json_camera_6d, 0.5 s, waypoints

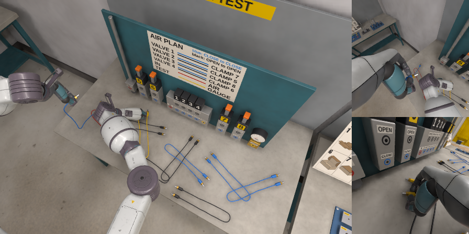R -225 -5 1314, 6 17 98, 100 1 -6, 2, tips 25 42 133, 27 73 135, 8 54 92. L -425 -70 923, 39 42 82, 63 53 -57, 0, tips 25 -43 134, 28 -69 136, 9 -55 79. Base. Camera 1949, -3 -47 -88
{"right": {"position": [-0.225, -0.005, 1.314], "rotation": [0.020, -0.985, 0.171, 0.998, 0.010, -0.060], "gripper": 0.002, "thumb": [0.025, 0.042, 0.133], "index": [0.027, 0.073, 0.135], "middle": [0.008, 0.054, 0.092]}, "left": {"position": [-0.425, -0.070, 0.923], "rotation": [0.673, -0.737, 0.063, 0.631, 0.528, -0.568], "gripper": 0.000, "thumb": [0.025, -0.043, 0.134], "index": [0.028, -0.069, 0.136], "middle": [0.009, -0.055, 0.079]}, "base": [0.000, 0.000, 0.000]}

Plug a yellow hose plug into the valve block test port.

{"right": {"position": [-0.224, -0.004, 1.316], "rotation": [0.020, -0.985, 0.171, 0.998, 0.010, -0.062], "gripper": 0.000, "thumb": [0.025, 0.044, 0.133], "index": [0.028, 0.069, 0.134], "middle": [0.008, 0.054, 0.084]}, "left": {"position": [-0.425, -0.071, 0.924], "rotation": [0.673, -0.737, 0.063, 0.631, 0.528, -0.568], "gripper": 0.000, "thumb": [0.025, -0.046, 0.131], "index": [0.028, -0.064, 0.133], "middle": [0.009, -0.055, 0.079]}, "base": [0.000, 0.000, 0.000]}
